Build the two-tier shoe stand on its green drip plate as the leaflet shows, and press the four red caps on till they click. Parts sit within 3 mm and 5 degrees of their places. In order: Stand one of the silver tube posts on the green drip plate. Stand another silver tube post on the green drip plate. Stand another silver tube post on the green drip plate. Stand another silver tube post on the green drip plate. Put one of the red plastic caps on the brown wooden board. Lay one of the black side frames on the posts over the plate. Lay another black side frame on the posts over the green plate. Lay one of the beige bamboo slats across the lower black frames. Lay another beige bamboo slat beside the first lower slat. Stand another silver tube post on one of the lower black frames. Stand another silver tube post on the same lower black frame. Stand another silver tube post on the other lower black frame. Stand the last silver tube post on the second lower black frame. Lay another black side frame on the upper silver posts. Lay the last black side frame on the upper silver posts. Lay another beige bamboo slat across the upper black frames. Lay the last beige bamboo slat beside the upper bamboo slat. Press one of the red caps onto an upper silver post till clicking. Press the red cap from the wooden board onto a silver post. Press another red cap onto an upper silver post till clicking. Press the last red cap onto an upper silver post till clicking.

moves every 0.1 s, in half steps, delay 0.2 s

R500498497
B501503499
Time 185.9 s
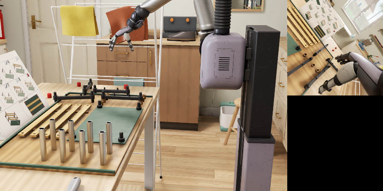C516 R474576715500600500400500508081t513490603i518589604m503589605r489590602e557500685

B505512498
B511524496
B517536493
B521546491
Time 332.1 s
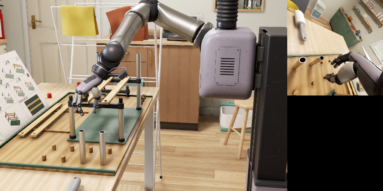C516 R454599545500600501410500457028t512519605i520560606m505559605r492534555e505524620

R490530471
R496516490
hold
R501500499500500500500
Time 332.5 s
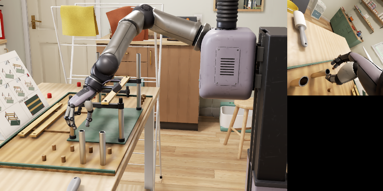C516 R451605535500600501410500457028t512519605i520560606m505559605r492534555e500529608

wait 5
R503498500
hold
hold
hold
R503514503
R504530504
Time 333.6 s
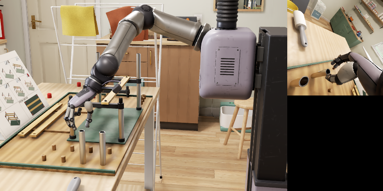C516 R451606535500600500410500457028t512519605i520560606m505559605r492534555e500530608

R506540503
R503538500
R501526499
R501514499
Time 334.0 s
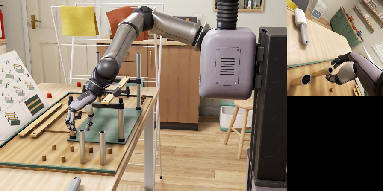C516 R452610535500600500410500457028t512519605i520560606m505559605r492534555e499532607

hold
hold
hold
Rt500506500i500493500m500495500
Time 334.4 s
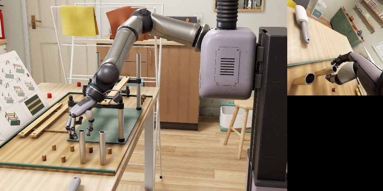C516 R452613535500600500410500457028t512519605i520560606m505559605r492534555e499533607

hold
Rt500506500i500492500m500495500
Rt500505500i500492499m500494500
Rt500505500i500492499m500495500
Rt500500499i500498500m500494500
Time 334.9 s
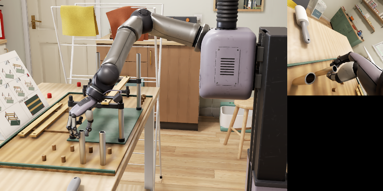C516 R452613535500600500410500457016t512525605i520552606m505554605r492534555e499533607

R501486499i499499499
R501464499t501508498i499496499m500498499e507484510
R500438500t501514497i499494498m500498498r500500498
R500422503t501513497
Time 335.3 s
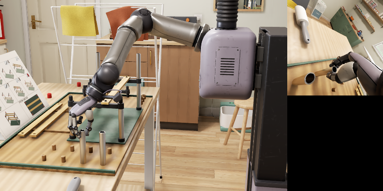C516 R452612535500600500410500457014t512523605i520549606m506549606r492534555e499533607

R496414520t501510498m499496498r500500497
R487410545
R477410573i498494498r500500498e531466569
R469410593e534476582
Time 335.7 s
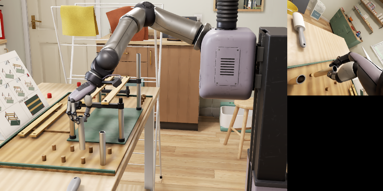C516 R451600537500600500410500457011t512526605i521549606m505550606r492534553e501527609

R465412605r500500498e537484585
R465412607e539488578
R465412607r500500498e539492573
R465412607e537498564
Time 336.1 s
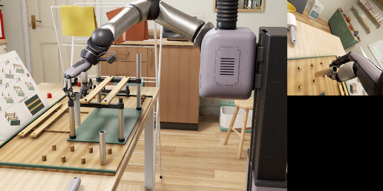C516 R446585552500600500410500457011t512526605i520549606m505550605r492534551e507522622

R464418609
R464428612r500501499
R467452598
R475484574
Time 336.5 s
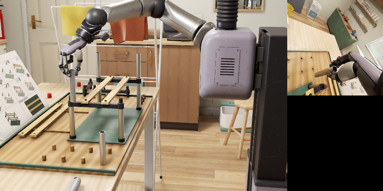C516 R439569573500600500410500457011t512526605i520549606m505550605r492534549e514522635

R485508543
R493512520t502510497r500501499
hold
hold
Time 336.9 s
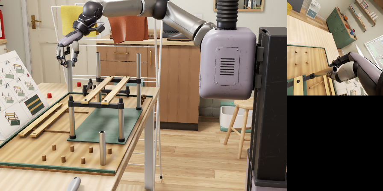C516 R435568584500600500410500457011t512526605i520549606m505550605r492535548e516523639

hold
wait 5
R503498494t501509498
hold
hold
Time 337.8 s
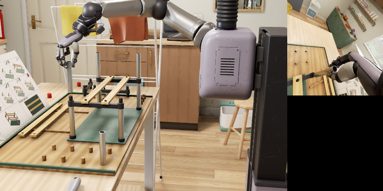C516 R435568584500600500410500457011t512526605i520549606m505550605r492536548e516524639

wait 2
R500504497499500499500
R500508494496500498500
R500510494
R500508494
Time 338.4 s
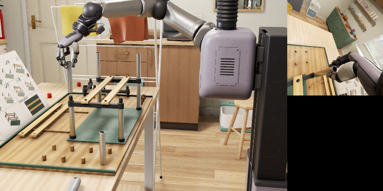C516 R436568584500600500410500457011t512526605i520549606m505550605r492536548e516523639

R502508496
R503512497
R503518497
R501522499e496512504
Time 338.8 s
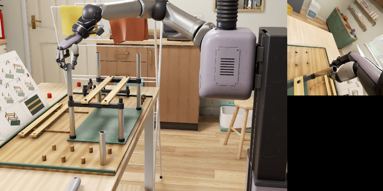C516 R435570583501600498410500457011t512526605i520549606m505550605r492536548e516524639

R501524499e494516505
R500524497
R501516499
hold
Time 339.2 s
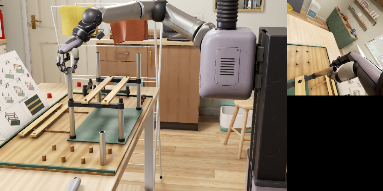C516 R435574583501600498410500457011t512526605i520549606m505550605r492536548e515526640

hold
hold
hold
hold
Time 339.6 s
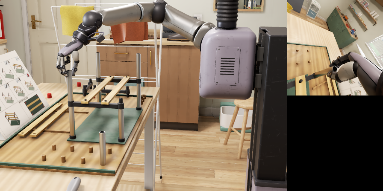C516 R435576583501600498410500457011t512526605i520549606m505550605r492536548e515527640

hold
Rt500505499i499497499m500498499
Rt500501500i500499500m500499500
R500498497t500499500i500502500m500502500
R502492496t500497500i500503500m500503500
R502474496t500496500i500504500m500504500
R506454489t501493500i500509500m500508500r500499502
R523452463t501496500r500499504
R543470431t501498499i500505499r500499505
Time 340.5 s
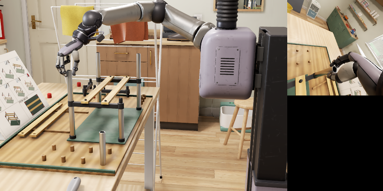C516 R435575583501600498410500457018t511522605i520553606m505553605r492536548e515527640

R558508406r500499505e496474474
R564544398r500499504e489482470
R566568400503500500500e482488462
R564576401e477490454
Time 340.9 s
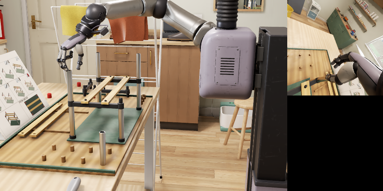C516 R441569575500600498410500457028t512519604i520560605m505560605r492534553e516522637

R564576401m501500500
R564576398
R564576398
R566576400e463512423
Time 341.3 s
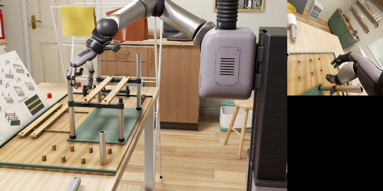C516 R451581558500600500410500457029t512519604i520560605m505560605r492534555e512520630

R563576402e461522419
R559574411500500500500e464528422
R546568431e470530435
R529558457e478530455
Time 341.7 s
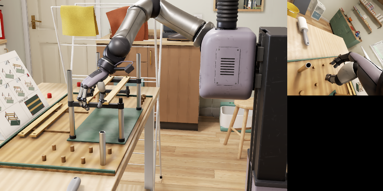C516 R463596539500600500410500457029t512519604i520560605m506560605r492534555e504522614

R514538479
hold
hold
hold
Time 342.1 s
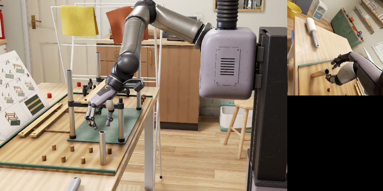C516 R468605532500600500410500457029t512519604i520560605m506560605r492534555e502526608

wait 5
R501500501
R500500503
hold
hold
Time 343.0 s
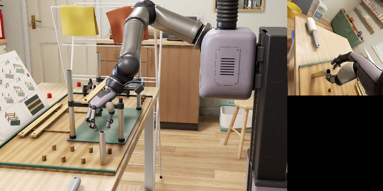C516 R468605532500600500410500457029t512519604i520560605m506560605r492534555e502526608

hold
R501514499501500501500
R501528499
R501540499
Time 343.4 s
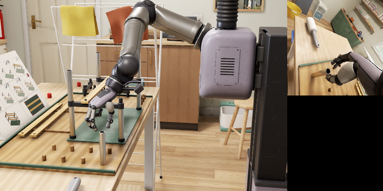C516 R468606532500600500410500457029t512519604i520560605m506560605r492534555e502526608

R500538500
R503528500
hold
hold
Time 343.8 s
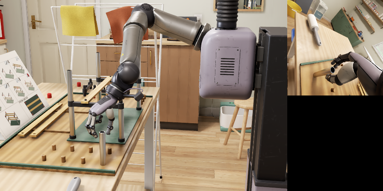C516 R467612532500600501410500457029t512519604i520560605m506560605r492534555e500529607

hold
hold
Rt500504500i500496500m500495500
hold
Rt500504500i500496500m500494500
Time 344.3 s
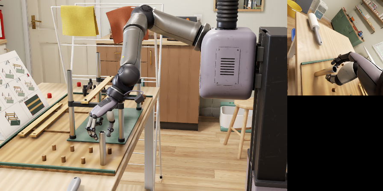C516 R468613533500600500410500457028t512519604i520560605m506560605r492534555e500530607

Rt500504500i500496500m500494500
Ri500496500m500494499
Rt500503500i500496500m500494499
Rt500499500i500495500m500499500
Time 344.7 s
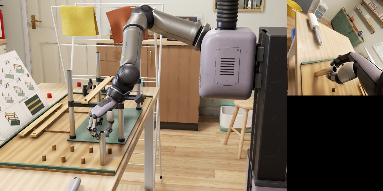C516 R468613533500600501410500457017t513524604i520554605m506552606r492534555e500530607

Ri500495500
R500486500i499495500
R500466500t500502500i499500500m499498500
R500442500t501507499i499499499m499496499r500500499
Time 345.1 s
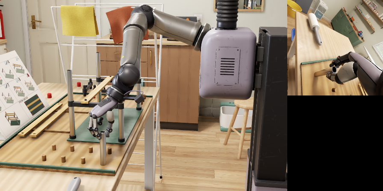C516 R468613533500600500410500457015t512522604i521549605m506550606r492534555e500530607

R503428500t501508498r500500497
R506418513t500506499i500498499e524456529
R513412535t500506498i500497499m500497498r500500498
R518408562t500507498i499496499r500500498
